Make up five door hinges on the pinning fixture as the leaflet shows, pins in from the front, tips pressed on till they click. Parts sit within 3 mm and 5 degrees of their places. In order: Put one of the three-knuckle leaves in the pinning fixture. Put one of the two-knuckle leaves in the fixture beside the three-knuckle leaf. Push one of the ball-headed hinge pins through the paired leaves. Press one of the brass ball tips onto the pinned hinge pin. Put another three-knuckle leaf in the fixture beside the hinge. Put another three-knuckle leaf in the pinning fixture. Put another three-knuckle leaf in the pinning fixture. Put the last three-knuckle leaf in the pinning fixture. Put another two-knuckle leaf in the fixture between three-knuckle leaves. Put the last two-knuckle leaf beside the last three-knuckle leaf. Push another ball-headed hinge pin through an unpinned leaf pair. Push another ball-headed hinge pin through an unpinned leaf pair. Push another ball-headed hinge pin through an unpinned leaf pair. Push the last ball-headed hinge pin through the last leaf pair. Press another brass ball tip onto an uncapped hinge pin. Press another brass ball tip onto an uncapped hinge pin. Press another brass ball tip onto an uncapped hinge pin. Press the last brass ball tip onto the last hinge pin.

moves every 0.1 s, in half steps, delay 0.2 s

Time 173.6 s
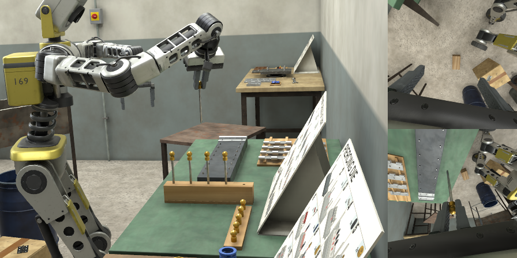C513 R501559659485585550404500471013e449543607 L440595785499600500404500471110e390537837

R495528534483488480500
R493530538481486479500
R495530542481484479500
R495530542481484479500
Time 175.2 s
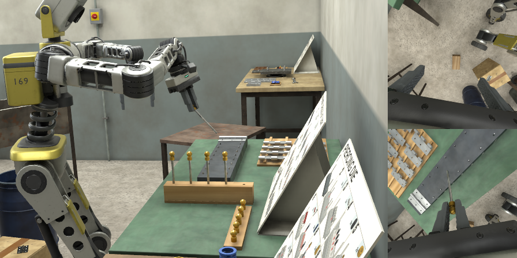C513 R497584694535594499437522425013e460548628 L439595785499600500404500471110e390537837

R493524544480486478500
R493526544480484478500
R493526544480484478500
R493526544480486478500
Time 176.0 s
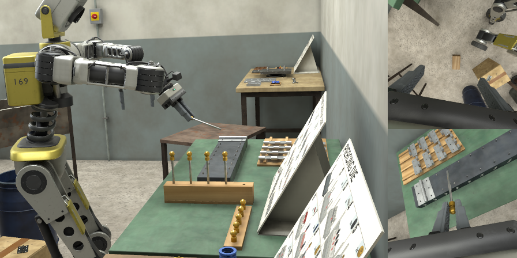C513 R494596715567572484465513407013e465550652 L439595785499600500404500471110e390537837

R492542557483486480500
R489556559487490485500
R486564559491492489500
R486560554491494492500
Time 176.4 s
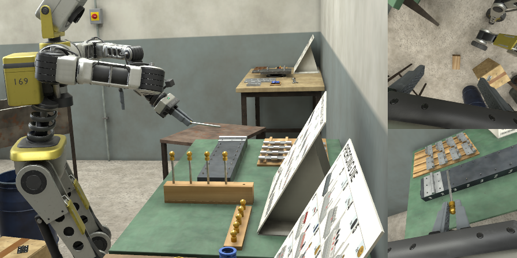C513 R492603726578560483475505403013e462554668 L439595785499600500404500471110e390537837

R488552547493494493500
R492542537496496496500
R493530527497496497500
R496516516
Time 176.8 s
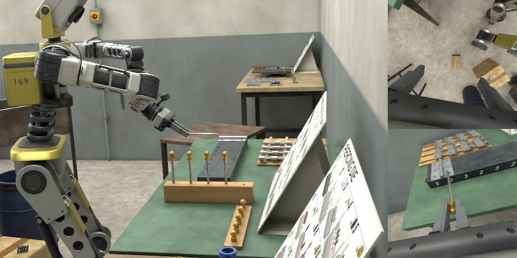C513 R490616737582554483479500402013e456562681 L439595785499600500404500471110e390537837

hold
R500500500
hold
hold
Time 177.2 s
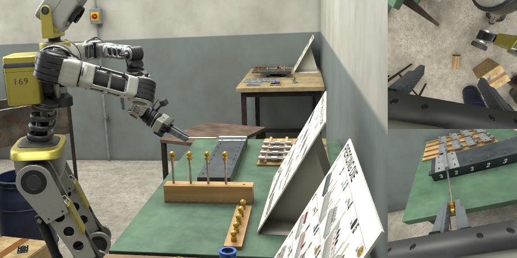C513 R489619740583553483480500402013e455563683 L439595785499600500404500471110e390537837

hold
R501498499
R504498499
R507498499
R508500500
R510500499
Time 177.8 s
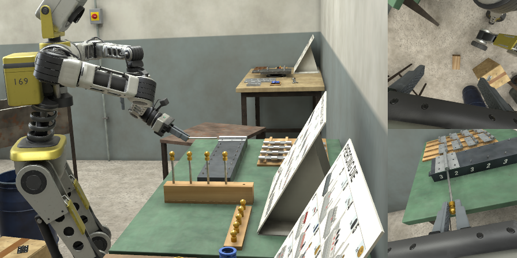C513 R490618739583553483480500402013e455563682 L439595785499600500404500471110e390537837

R510500499
R511500497
R511500497
R511500497
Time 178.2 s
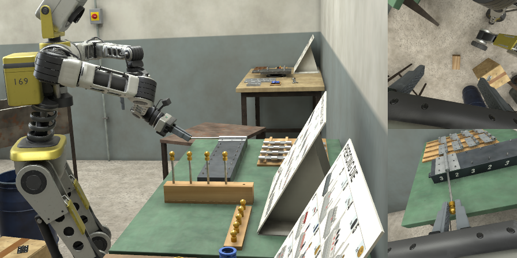C513 R492619739583553483480500402013e455562682 L439595785499600500404500471110e390537837

R511500497
R510500499
R511500500
R513500499
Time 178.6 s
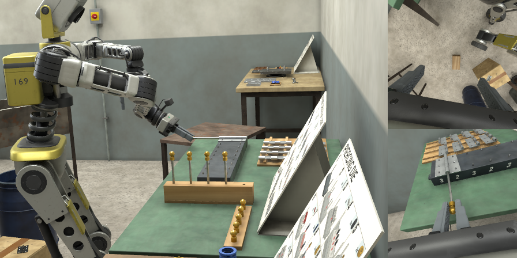C513 R494619739583553483480500402013e456562681 L439595785499600500404500471110e390537837

R511500497
R511500497
R511500497
R508500500
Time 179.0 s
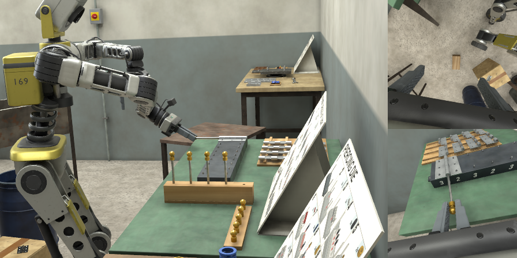C513 R497619738583553483480500402013e456562681 L439595785499600500404500471110e390537837

hold
R500500500
hold
hold
R503500500
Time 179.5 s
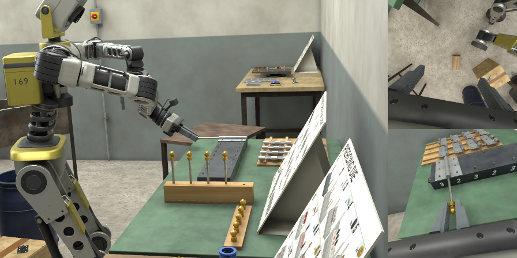C513 R498619738583553483480500402013e456562681 L439595785499600500404500471110e390537837

R507500499
R511498497
R511498497
R511500497
R511500497
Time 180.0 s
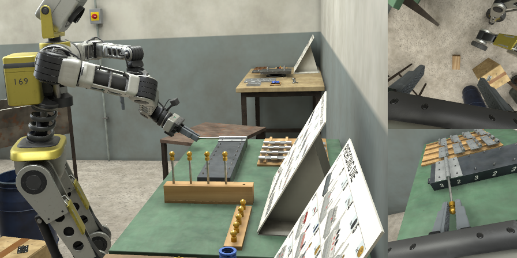C513 R500618738583553483480500402013e457561680 L439595785499600500404500471110e390537837

R511498497
R510498499
R510500499
R511500497
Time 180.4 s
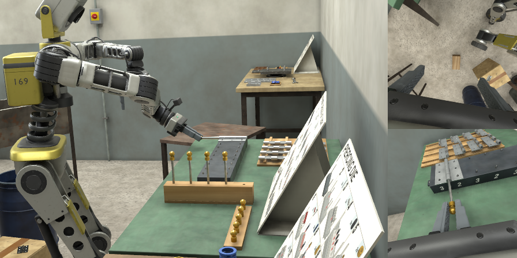C513 R503618737583553483480500402013e457561680 L439595785499600500404500471110e390537837

R513500499
R513500499
R510500499
R510500499
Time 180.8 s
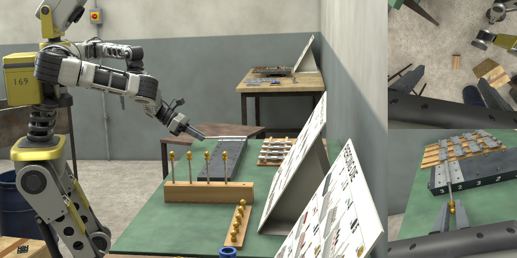C513 R505618737583553483480500402013e457561679 L439595785499600500404500471110e390537837

R510500499
R510500499
R511500497
R511500497
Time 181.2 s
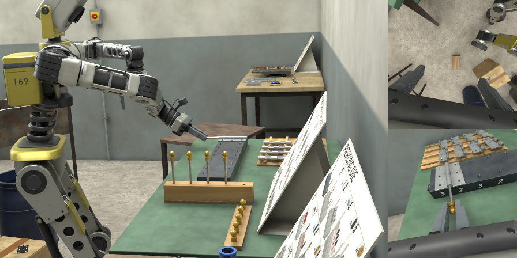C513 R508618736583553483480500402013e457561679 L439595785499600500404500471110e390537837

R511500497
R510500499
R510500499
R508502497e500494503
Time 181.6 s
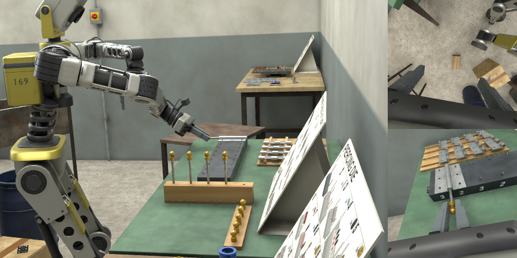C513 R510619736583553483480500402013e457561679 L439595785499600500404500471110e390537837

R511500497
R511500497
R511500497
R511500497
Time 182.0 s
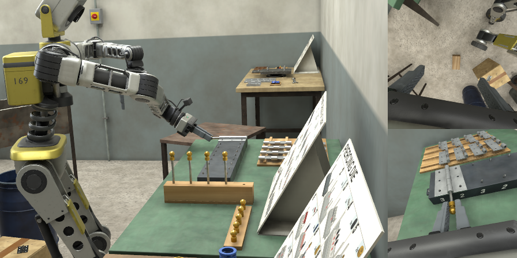C513 R512619735583553483480500402013e457560679 L439595785499600500404500471110e390537837

R511500497
R511500497
R511500497
R510498499
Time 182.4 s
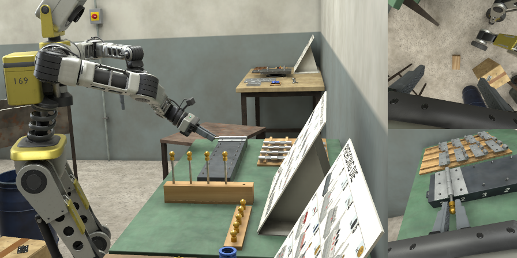C513 R514619735583553483481500402013e457560679 L439595785499600500404500471110e390537837

R508498497
R507500499
R507500499
R506500500
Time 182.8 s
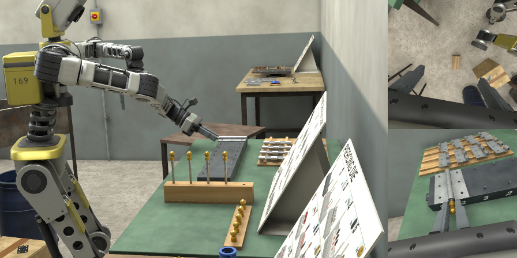C513 R517618734583553483480500402013e458560679 L439595785499600500404500471110e390537837

R506500500
R506500500
R504500501
hold
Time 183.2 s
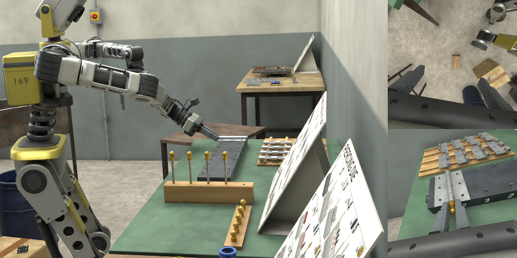C513 R518619734583553483480500402013e457560679 L439595785499600500404500471110e390537837

hold
hold
R503500500500500500514
R503500500500500500511
hold
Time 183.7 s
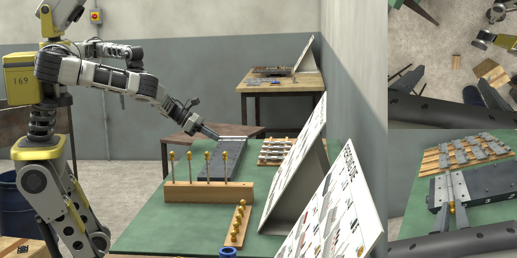C513 R518619734583553483480500402013e457560679 L439595785499600500404500471110e390537837

hold
hold
hold
R486482503
R473462502
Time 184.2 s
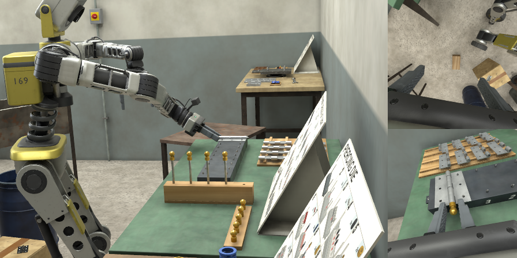C513 R519619734583553483480500402024e457560679 L439595785499600500404500471110e390537837

R470446487500500497500
R472438469
R480432452499502499500
R490430442e524450439
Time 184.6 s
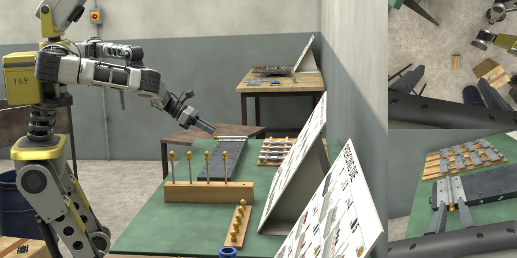C513 R512606730584552484481500402024e461554673 L439595785499600500404500471110e390537837

R495428436500502497500
R497426432500502497500
R495432428500502497500
R495442422
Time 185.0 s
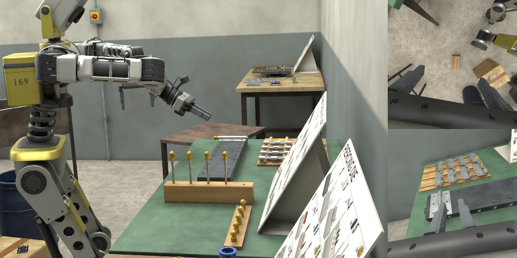C513 R510592718584551483480500402024e465543658 L439595785499600500404500471110e390537837

R501464414497502497500
R505484407497502497500
R508494404499502496500
R508494404
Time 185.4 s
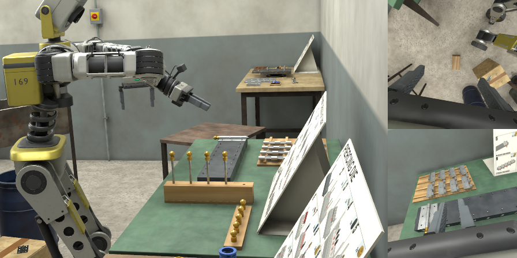C513 R510583697585549482479500402024e464537640 L439595785499600500404500471110e390537837

R506496405500502497500e470486414
R506496405499502496500e464486417
R506496402e456490414
R506496402e449492415
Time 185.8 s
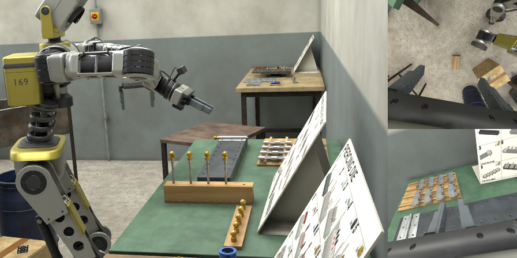C513 R511582676587546481478500402024e458534620 L439595785499600500404499471110e390538837

R506496402500502497500
R508498404499502496500
R508496404499500496500
R508494404499500496500
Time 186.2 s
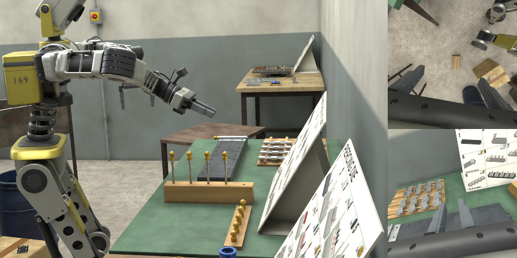C513 R513581657587545480477500403024e445534602 L439595785499600500404499471110e390537837

R508496404
R508498404500502497500
R506496405500502497500
R506494405499502496500
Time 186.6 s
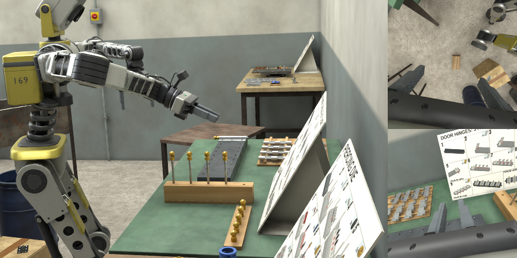C513 R515580633588542479477500403024e428535589 L439595785499600500404500471110e390537837

R509494405
R509496405500500497500
R508494404499500496500
R506496405499502496500
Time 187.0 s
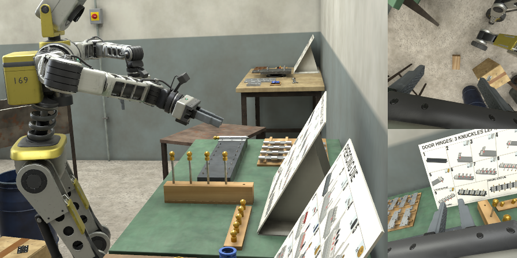C513 R516579612589540479477500403024e413537583 L439595785499600500404500471110e390537837

R504498414
R502498426500500497500e465512493
R502498443
R503498458
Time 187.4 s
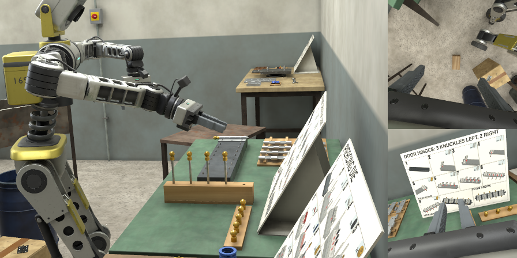C513 R517579594590538478476500403024e404538580 L439595785499600500404500471110e390537837

R503498477
R501500493500502500500
R500500500
hold
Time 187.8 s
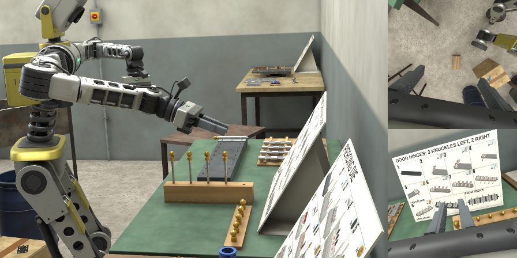C513 R518578589590537478476500403024e402539580 L439595785500600500404500471110e390537837

B501500499
B507500493
B518500482
B530499469
